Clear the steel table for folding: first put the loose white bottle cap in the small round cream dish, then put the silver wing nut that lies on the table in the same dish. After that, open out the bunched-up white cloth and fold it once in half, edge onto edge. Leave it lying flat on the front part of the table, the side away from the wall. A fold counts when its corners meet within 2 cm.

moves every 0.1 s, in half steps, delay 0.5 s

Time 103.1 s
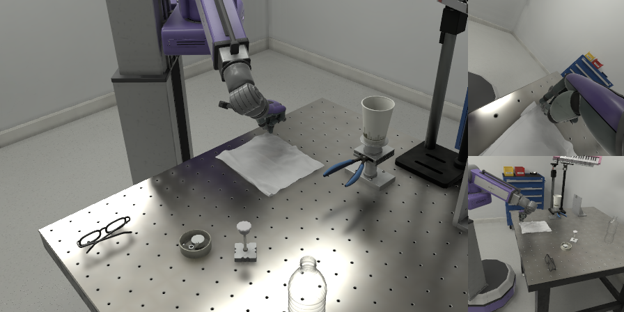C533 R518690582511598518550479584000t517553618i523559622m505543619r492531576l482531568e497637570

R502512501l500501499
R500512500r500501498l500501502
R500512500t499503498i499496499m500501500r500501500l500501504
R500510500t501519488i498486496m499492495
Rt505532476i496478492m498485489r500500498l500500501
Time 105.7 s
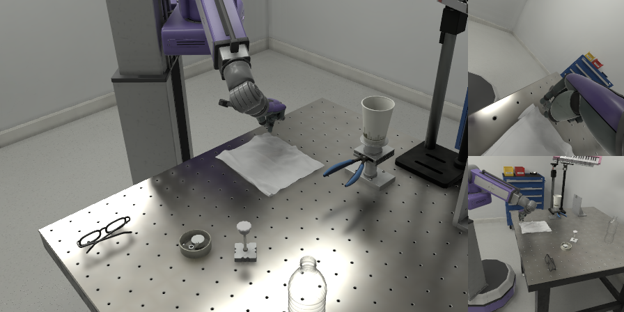C533 R518688582510598517551480584000t515557615i521562622m505538615r492529566l482531558e497635571

R495478456493512505500t500493500i500507500m501507500r500500502l500501502
R498488480t500491500i500508500m501509500r500500502l500501504
Rt500494500i500506500m500506500
Ri500503499l500500502
Rl500500501
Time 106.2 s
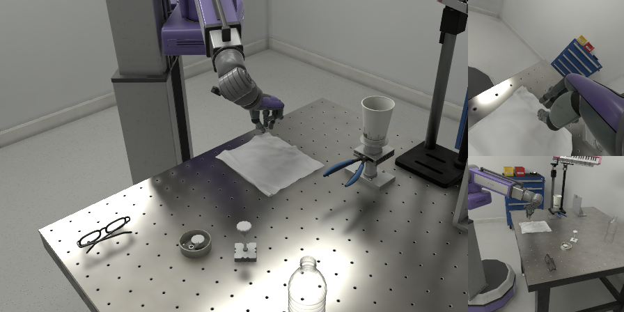C533 R515675560506599508566489574011t515535621i524561623m505561622r491531575l482531566e493622557

R498498499i500500499
R486486486497502500500t500497500i500503500m500503500
R470470470496508502500t500498500i500502500m500502500
R452450452495512503500t500495500i500505500m500505500
R441440440495516506500t500498500i500502500m500502500
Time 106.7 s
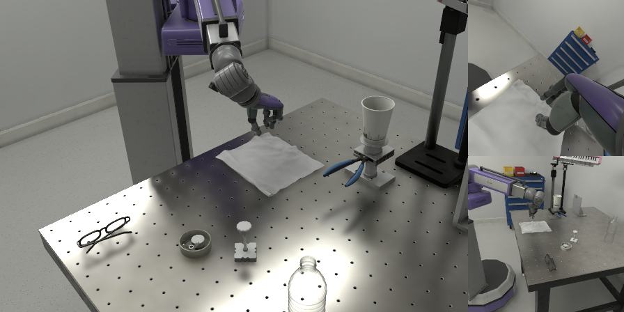C533 R514672555505600506570493571028t515526622i524569624m506570622r491532579l482533570e492619554

R431436429495518506500t500495500i500505500m500504500
R427440428495518506500t500498500i500502500m500501500
R418452426496518505500t501495500i500505500m500505500
R415462424497520503500t501498500i500501500m500502500
R412470424499520502500t500495500i500504500m500505500
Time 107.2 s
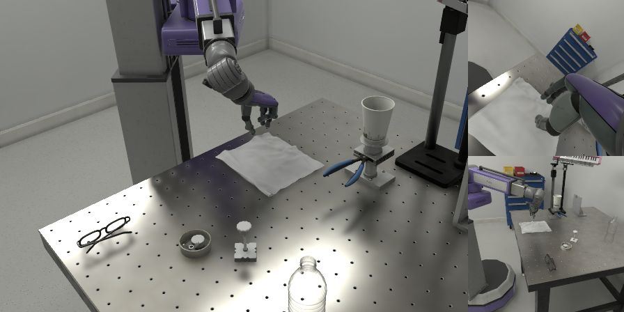C533 R509668550504600503573495568034t515523622i524572623m506572623r491532579l482532570e487615551

R418476429500520500500t500499500i500501500m500501500
R435482443499516502500t500496500i500504500m500504500
R455486460499512502500t500493500i500507500m500506500
R477492481t500490500i500510500m500510500
R492496494t500489500i500511499m500511500
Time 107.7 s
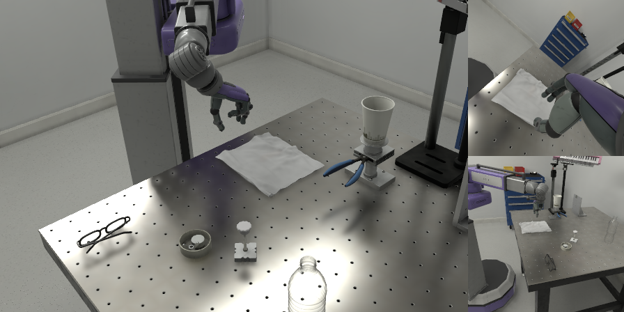C533 R491655532501600500582499557045t515518622i524578623m506578623r491532579l482532570e471603539

Rt500489500i500510498m500511500
Rt500491500i500508498m500509500
hold
hold
hold
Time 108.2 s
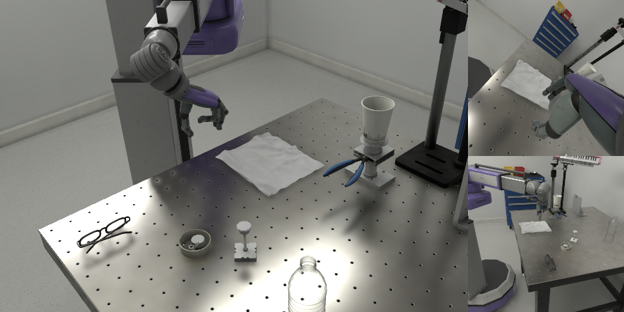C533 R477651520501600500588499547057t515512622i524584623m506583623r491532579l482532570e457600529

hold
R503500503
hold
hold
hold
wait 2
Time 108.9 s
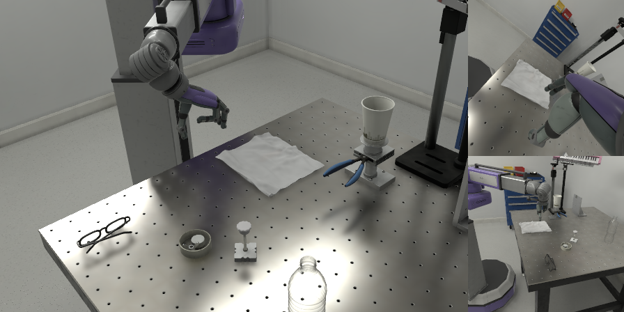C533 R476651520500600500589500546084t515498622i524597621m506598623r491532579l482532570e457599529

hold
hold
hold
hold
hold
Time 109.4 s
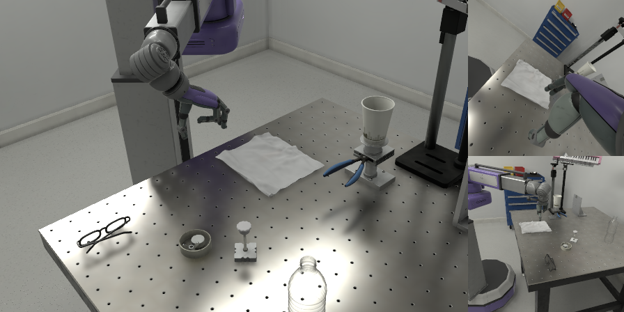C533 R477651520500600500589500547084t515498622i524597621m506598623r491532579l482532570e457600529

hold
hold
hold
hold
hold
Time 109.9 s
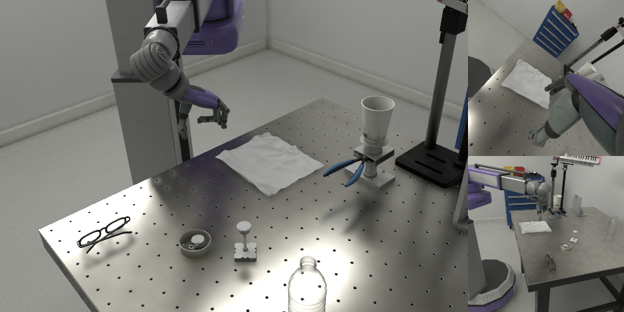C533 R477651520500600500589500547084t515498622i524597621m506598623r491532579l482532570e457600529

done
